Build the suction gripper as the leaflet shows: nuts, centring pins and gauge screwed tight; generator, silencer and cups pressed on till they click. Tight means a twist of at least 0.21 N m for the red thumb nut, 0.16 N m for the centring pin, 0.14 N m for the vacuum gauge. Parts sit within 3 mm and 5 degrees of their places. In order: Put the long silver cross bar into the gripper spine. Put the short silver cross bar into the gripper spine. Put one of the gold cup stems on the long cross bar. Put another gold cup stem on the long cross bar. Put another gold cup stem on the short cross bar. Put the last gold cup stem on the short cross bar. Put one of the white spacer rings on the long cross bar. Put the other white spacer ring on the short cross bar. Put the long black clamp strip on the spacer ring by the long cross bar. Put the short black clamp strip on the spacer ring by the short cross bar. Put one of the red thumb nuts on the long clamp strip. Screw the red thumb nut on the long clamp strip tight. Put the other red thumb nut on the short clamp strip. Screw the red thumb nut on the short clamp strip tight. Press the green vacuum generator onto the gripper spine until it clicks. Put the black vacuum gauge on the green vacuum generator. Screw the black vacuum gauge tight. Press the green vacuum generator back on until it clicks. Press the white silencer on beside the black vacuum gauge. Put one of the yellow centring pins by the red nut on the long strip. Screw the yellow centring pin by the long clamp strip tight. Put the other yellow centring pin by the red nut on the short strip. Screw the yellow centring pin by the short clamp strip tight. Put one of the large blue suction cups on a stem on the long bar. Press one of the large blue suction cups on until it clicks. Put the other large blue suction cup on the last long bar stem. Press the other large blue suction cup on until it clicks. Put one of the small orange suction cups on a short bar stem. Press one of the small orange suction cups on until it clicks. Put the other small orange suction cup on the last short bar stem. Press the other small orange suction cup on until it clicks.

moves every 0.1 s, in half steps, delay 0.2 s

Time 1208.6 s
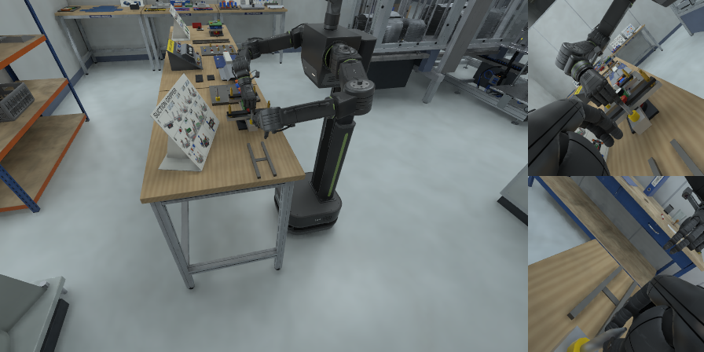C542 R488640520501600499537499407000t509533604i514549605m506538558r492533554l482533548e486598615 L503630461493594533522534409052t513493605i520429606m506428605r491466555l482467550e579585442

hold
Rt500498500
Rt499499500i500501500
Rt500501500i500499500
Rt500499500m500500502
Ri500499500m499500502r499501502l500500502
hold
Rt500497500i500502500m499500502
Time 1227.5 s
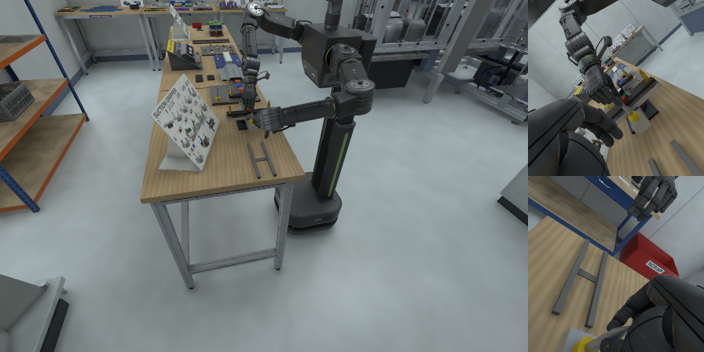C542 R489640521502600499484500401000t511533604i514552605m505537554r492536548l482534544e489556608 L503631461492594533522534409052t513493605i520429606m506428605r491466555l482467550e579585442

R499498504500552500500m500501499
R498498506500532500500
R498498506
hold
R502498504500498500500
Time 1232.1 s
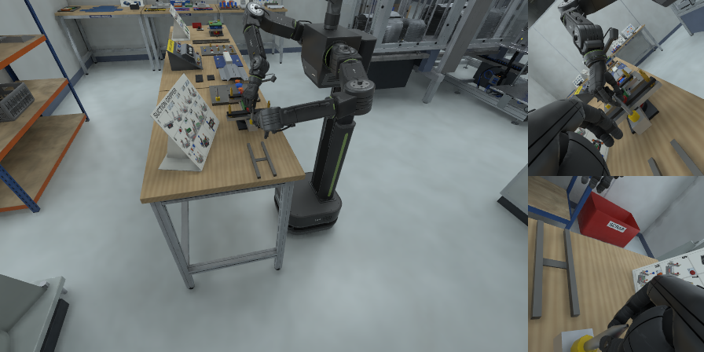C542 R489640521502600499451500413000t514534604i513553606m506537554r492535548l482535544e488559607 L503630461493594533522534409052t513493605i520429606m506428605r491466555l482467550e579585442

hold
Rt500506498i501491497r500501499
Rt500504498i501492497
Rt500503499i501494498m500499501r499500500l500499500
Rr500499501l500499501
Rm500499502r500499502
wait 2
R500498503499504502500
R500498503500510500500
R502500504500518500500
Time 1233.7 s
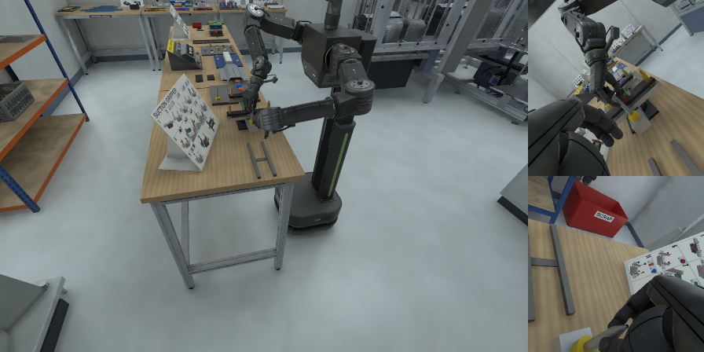C542 R489640521502600499439500421000t513533604i513553605m506537555r492535549l482534544e488560606 L503630461493594533522534409052t513493605i520429606m506428605r491466555l482467550e579585442

R500498503500524500500
R500500503500522500500l501500501
R500500503499522502500
R502500504499522502500
R503498502500522500500
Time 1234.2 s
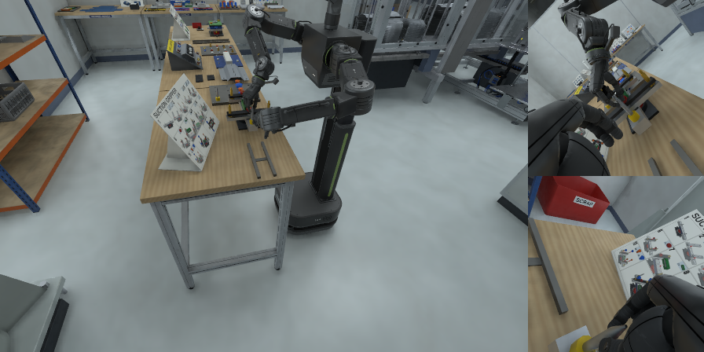C542 R489640521502600498426500433000t513532604i513552605m506537555r492535549l482534545e489561603 L503630461493594533522534409052t513493605i520429606m506428605r491466555l482467550e579585442

R502498501500522500500
R502500501500522500500
R502500504500524500500
R502500504500524500500i500496499
R500498503500524500500
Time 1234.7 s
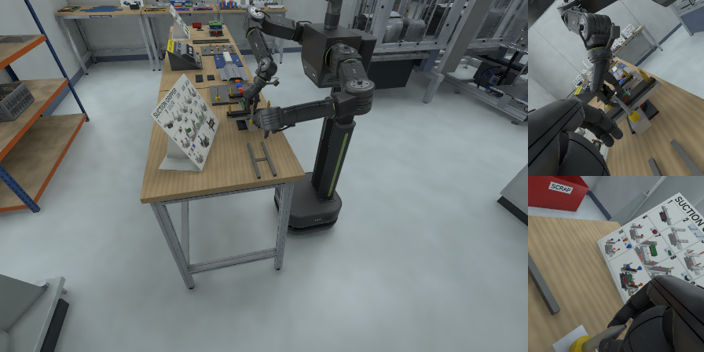C542 R489640521502600498416500446000t513532604i513552605m506537555r492535549l482534545e489562600 L503630461493594533522534409052t513493605i520429606m506428605r491466555l482467550e579585442

R502498501500518500500
hold
Rt502505498
R500500503
hold
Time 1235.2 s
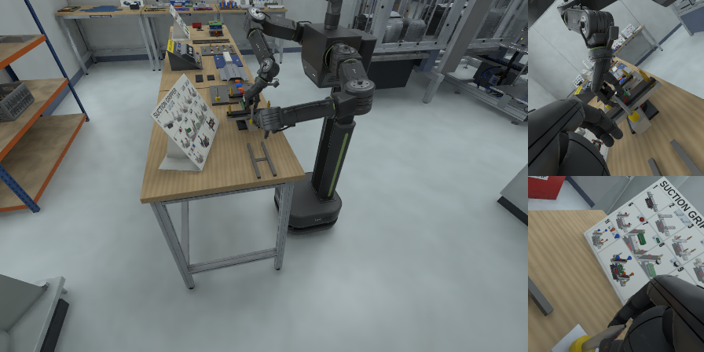C542 R489640521502600498410501456000t513531604i513552605m506537555r492535549l482534545e490563598 L503630461493594533522534409052t513493605i520429606m506428605r491466555l482467550e579585442

hold
Rt501503499i500498499e485544514
Rt499500500i500501500e475588526
Rt500499500e474616531
Re484608525
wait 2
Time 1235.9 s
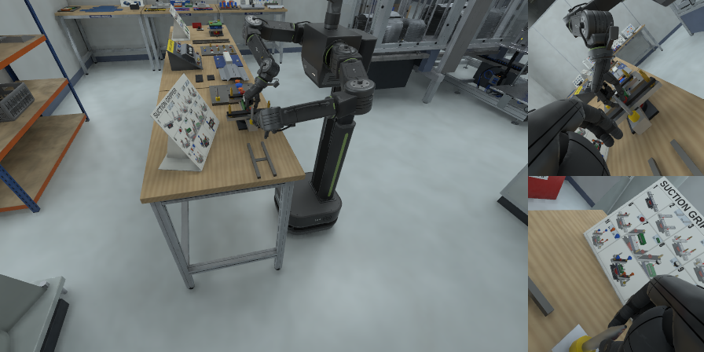C542 R489640521502600498410501456002t512530604i513553605m506537555r492535549l482534545e486578603 L503630461493594533522534409052t513493605i520429606m506428605r491466555l482467550e579585442

R503498502i500499500
Rt500501500i500498500
hold
hold
Ri500498500
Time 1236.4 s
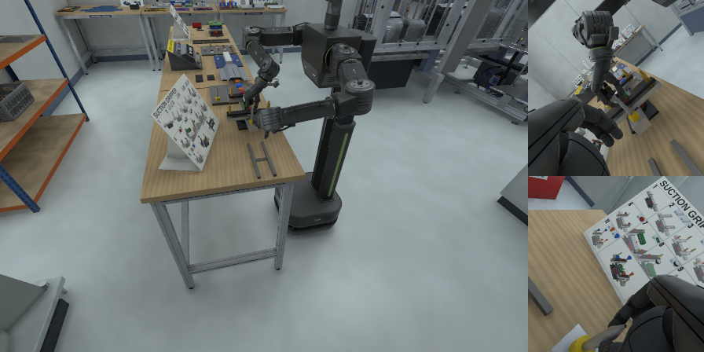C542 R489640521502600498410501456002t512530604i513553605m506537555r492535549l482534545e486582604 L503630461493594533522534409052t513493605i520429606m506428605r491466555l482467550e579585442

hold
Ri500497500
Ri500497499
hold
Rt500497500i500501499
Rt500487500i500508499m500500502r500500502l500500501
Rt500482500i500514500m500501503l500498502
Rt500486500m500500504l500499503
Rt500493500m499500505r500500502l500499503
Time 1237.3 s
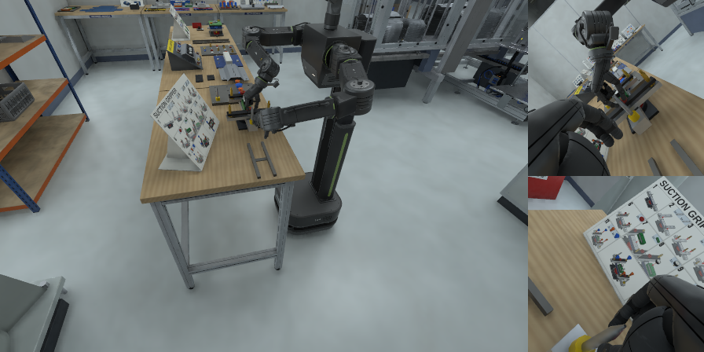C542 R489640521502600498410501456015t512520604i513559605m506537557r492535551l482534546e486582604 L503630461493594533522534409052t513493605i520429606m506428605r491466555l482467550e579585442

Ri500502500l500499502
Rm500499503l500500501
Rr500500502l500500502
Rm500500501
hold
Rr500499501
hold
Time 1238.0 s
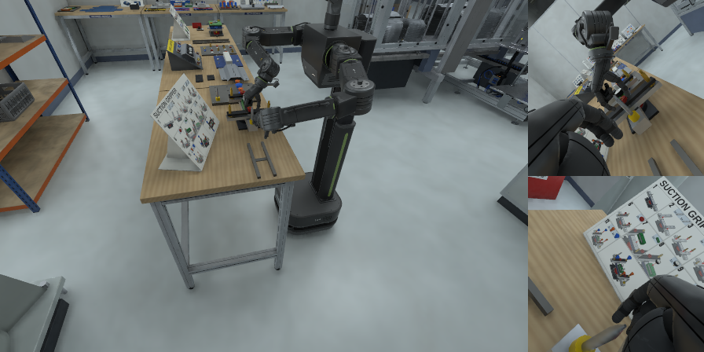C542 R489640521502600498410501456025t512513604i513566605m505537562r492534555l482533550e486582604 L503630461493594533522534409052t513493605i520429606m506428605r491466555l482467550e579585442

Rr500499501
hold
R502498501500498500500
R502498501502494501500e500490500
R502498501502488501500e501476498
R503498502502480501500e500464503
R502496501500474503500e501464506
R502496501502468501500e498474516
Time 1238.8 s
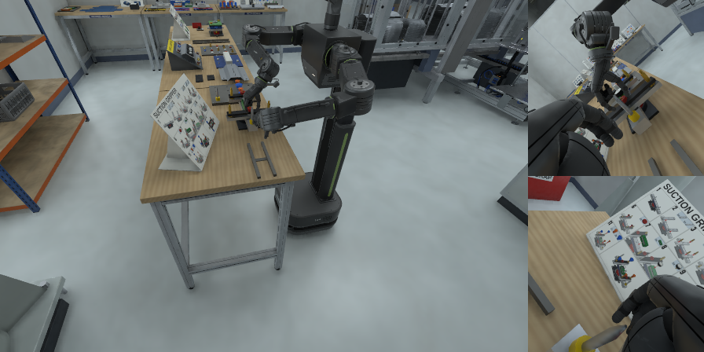C542 R489640521501600499413500451025t512513604i513566605m505537562r492534555l482533550e486578604 L503630461493594533522534409052t513493605i520429606m506428605r491466555l482467550e579585442

R502498501502464501500e497488520
R502496501500464500500e496494522
R502496501499464502500e496494522
R500496503499464502500
R500498503500462500500
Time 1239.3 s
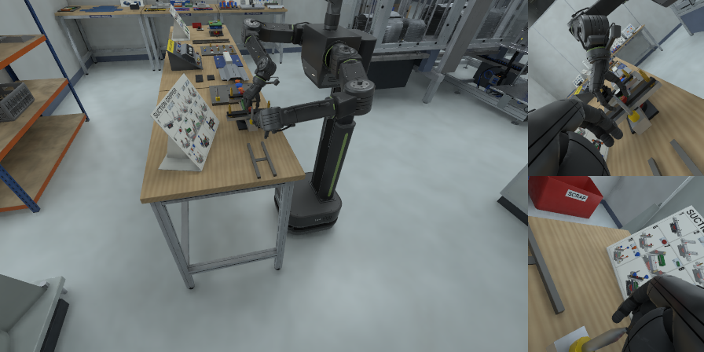C542 R489639520500600500428500430025t512513604i513566605m505537562r492534555l482533550e485574608 L503630461492594533522534409052t513493605i520429606m506428605r491466555l482467550e579585442

R500496503500464500500
R500496503500464500500e499490514
R502496501500464500500e502482511
R502498501498464499500e502482511
R499498502498464499500
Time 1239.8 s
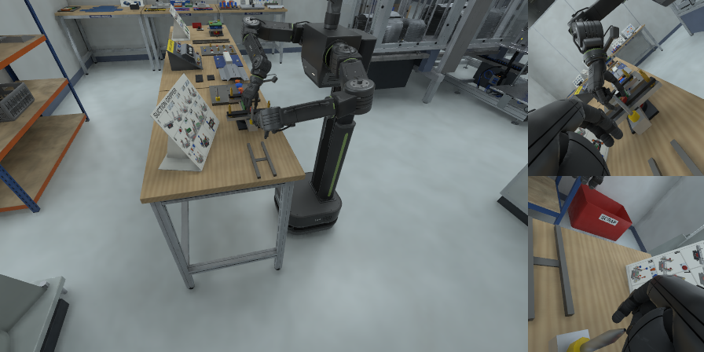C542 R489639520500600500450500413025t512513604i513566605m505537562r492534555l482533550e485573611 L503630461493594533522534409052t513493605i520429606m506428605r491466555l482467550e579585442

R499498502500462497500
R499498502500460497500
R499498502499460494500
R496496502498462493500
R494496501499462492500
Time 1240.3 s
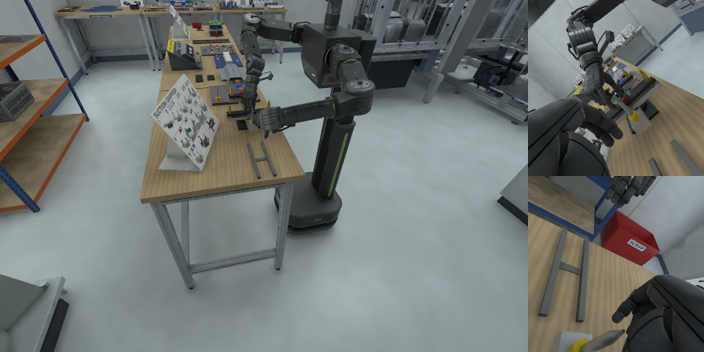C542 R489639520502600500477501403025t512513604i513566605m505537562r492534555l482533550e485571614 L503630461492594533522534409052t513493605i520429606m506428605r491466555l482467550e579585442

R494496501499462492500
R494498501499464492500
R494498501497464490500
R493498500498466489500
R493498500500468487500
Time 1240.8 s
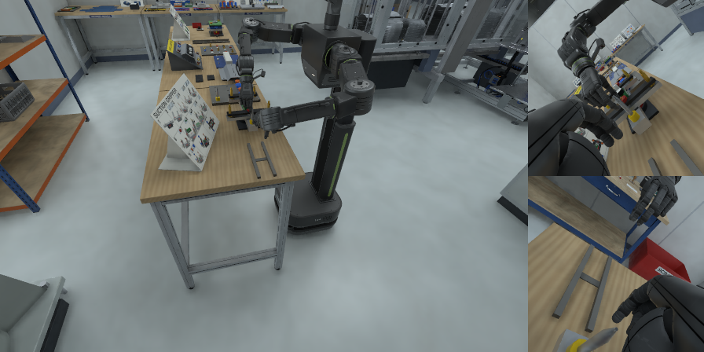C542 R487639520508600501504501400025t512513604i513566605m505537562r492534555l482533550e484577615 L503630461492594533522534409052t513493605i520429606m506428605r491466555l482467550e579585442

R491498498502472487500
R491498498504474485500e504532471
R488498496504476481500e507530460
R488498493506478475500e510528447
R488500493508480473500
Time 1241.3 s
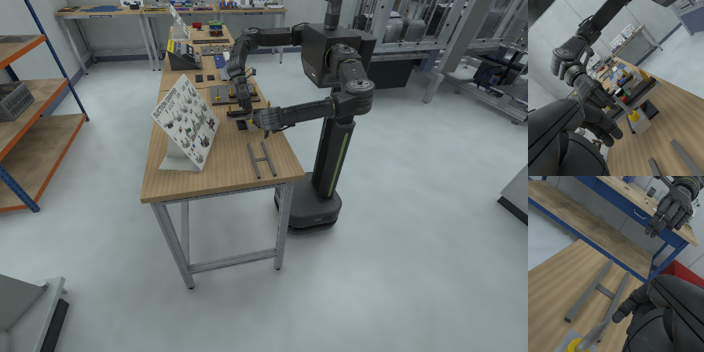C542 R485638519519598505525500403025t512513604i513566605m505537562r492534555l482533550e485586610 L503630461492594533522534409052t513493605i520429606m506428605r491466555l482467550e579585442

R488500493509482474500
R489496494507484478500
R492498497506488482500
R496498499504492488500
hold
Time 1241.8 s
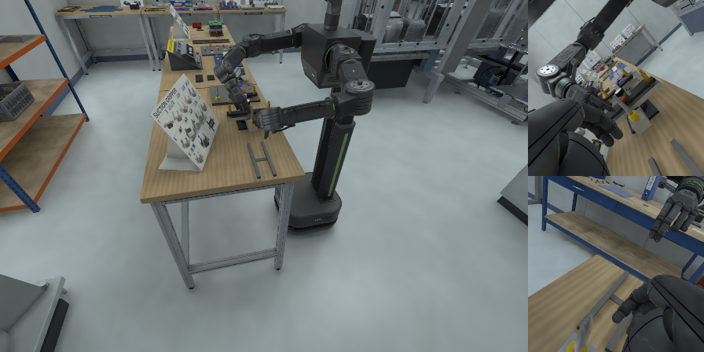C542 R482638517535593514538499408025t512513604i513566605m505537562r492534555l482533550e487591599 L503630461493594533522534409052t513493605i520429606m506428605r491466555l482467550e579586442

hold
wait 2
Rt500499500i500501500
Rt500494501i501507501m500500509
Rt500486501i504515501m499511529
Rt500480499i505518500m499537540
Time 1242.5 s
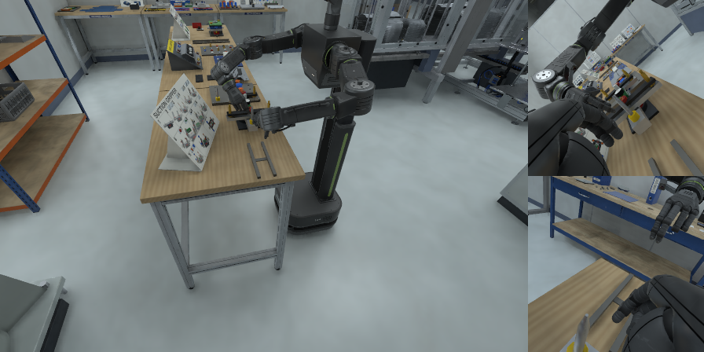C542 R482638517537591516540500408027t512512605i513567605m505536564r492534555l482533550e488591596 L503630461493594533522534409052t513493605i520429606m506428605r491466555l482467550e579586442

Rt501482498i505516498m500549533
Ri504510498m501541515
Rm501523502
Rm501509499
hold
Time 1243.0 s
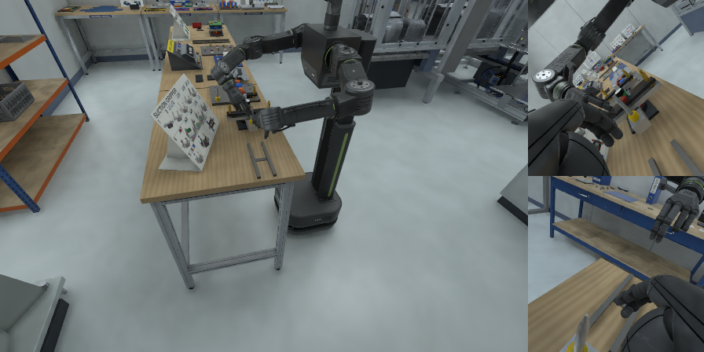C542 R482638517537591516540500408080t513490603i520589604m505585606r492534555l482533550e488591596 L503630461493594533522534409052t513493605i520429606m506428605r491466555l482467550e579586442

hold
Rt500507501i500497501m500497500
R502500504t500513501i500492501m500491500
R502502504t499515501i500487501m500487500
R504504505t499513500i500488500m500488500
R506508505t500512500i500489500m500488500
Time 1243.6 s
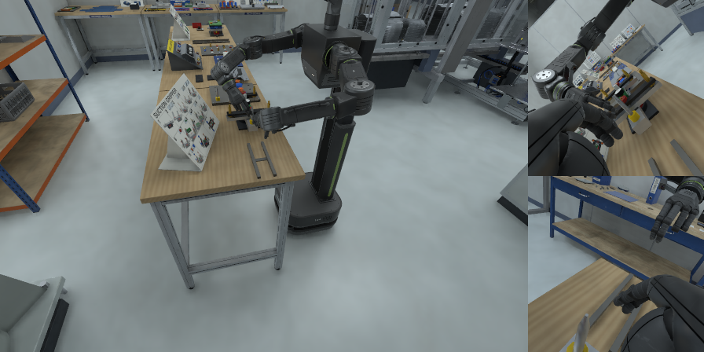C542 R482638517537591516540500408068t513501605i520581606m505581605r492534555l482533550e488592596 L503630461493594533522534409052t513493605i520429606m506428605r491466555l482467550e579586442

R506510505t500507500i500489500m500488500
R506510505t500506500i500499500m500499500
R506510505t500502500i500500499m500499500
R508510506t500502500i500497500m500497500
R508512506t500502500i500496500m500496500l500500499
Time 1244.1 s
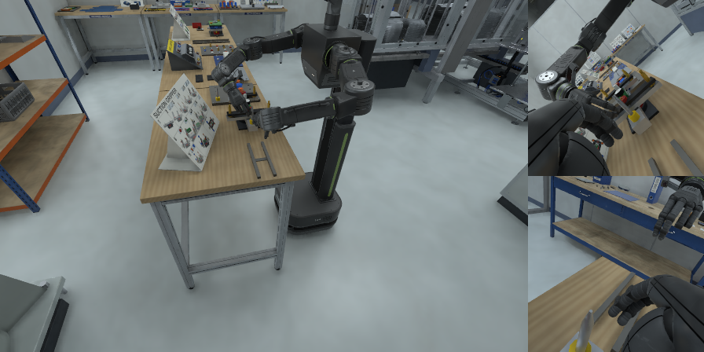C542 R483640517537591516540500408045t513512604i520571605m505570605r492534555l482533550e488593597 L503630461493594533522534409052t513493605i520429606m506428605r491466555l482467550e579586442

R507512508t500499500i500498500m500499500l501500500
R507510508t500501500i500499500m500499500
R508510506t500505500i500497500m500497500r500500499l500500499
R508510506t500501500i500498500m500498500r500500501l499500500
R508512506t500504500i500498500m500498500r499500500l500500499
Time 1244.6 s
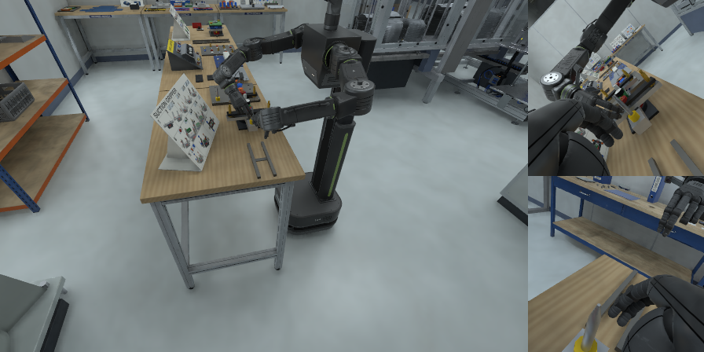C542 R484643518537591516540500408040t513514605i520567605m505566605r492534555l483533550e488594598 L503630461493594533522534409052t513493605i520429606m506428605r491466555l482467550e579586442

R508512506t500497500m500501500r500500501l500500501
R508512506t500498500
R506512505
R506512505
R506512505i500501500
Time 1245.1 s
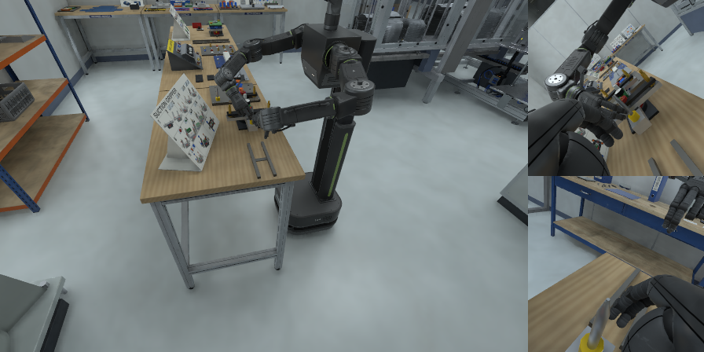C542 R485646519537591516540500408038t513514605i520565605m505566605r492534556l482533550e488596599 L503630461493594533522534409052t513493605i520429606m506428605r491466555l482467550e579586442

R506512505
R508512506
R508512506
R508512506
R506512505
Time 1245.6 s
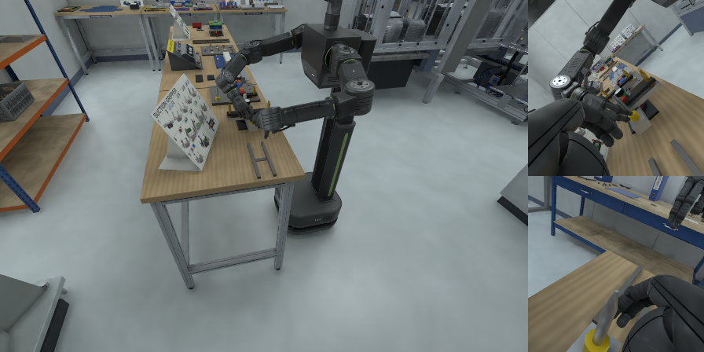C542 R486649519537591516540500408039t513514605i520566605m505566605r492534556l482533550e488598600 L503630461493594533522534409052t513493605i520429606m506428605r491466555l482467550e579586442

R506512505
R506512505
R508510506e502500497
R508510506e502500497
R508508506e501500498
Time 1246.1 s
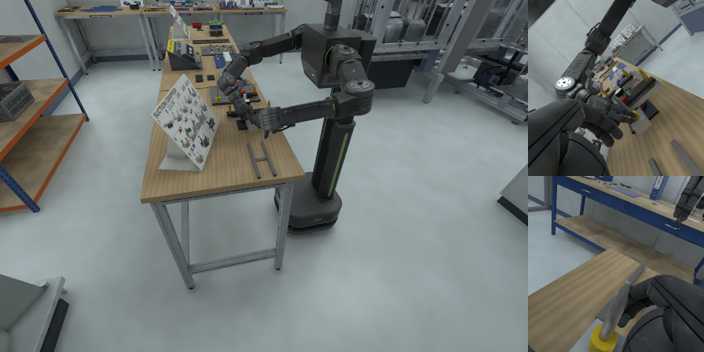C542 R487652520537591516540500408039t513514605i520566605m505566605r492534556l482533550e488599600 L503630461493594533522534409052t513493605i520429606m506428605r491466555l482467550e579585442

R506508505
hold
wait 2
Rt500505500i500495500m500495500
hold
Rt500505500m500495500
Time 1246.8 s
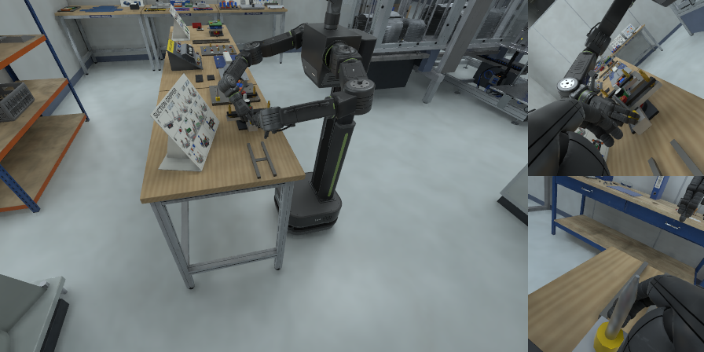C542 R488653520537591516540500408039t513514605i520566605m505566605r492534556l482533550e488599601 L503630461493594533522534409052t513493605i520429606m506428605r491466555l482467550e579585442

Rt500504500i500495500m500495500
Rt500504500m500495500
Rt500504500i500495500m500495500
Rt500505500i500495500m500495500
Rt500505500i500499500m500500499
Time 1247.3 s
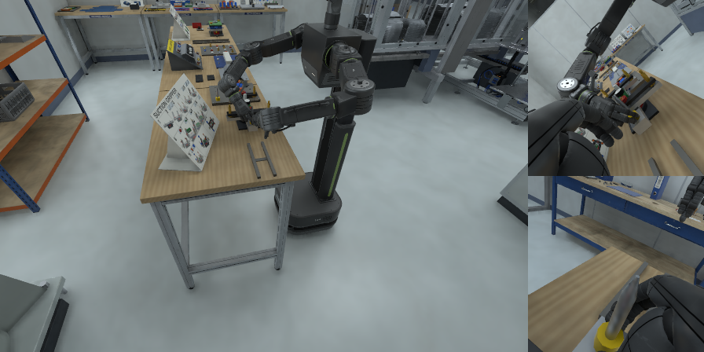C542 R488653520537591516540500408025t513521605i520558605m505558605r492534556l482533550e488599601 L503630461493594533522534409052t513493605i520429606m506428605r491466555l482467550e579585442

Rt501509498i499496499m500495498r500500499l500500499
Rt502520493i499491497m500490496r500500497l501500498
Rt503529488i498485495m499485494
Rt503527488l501500498
Rt503528488i498484495m499484494r500500498l501500498
Rm500485494r500500498
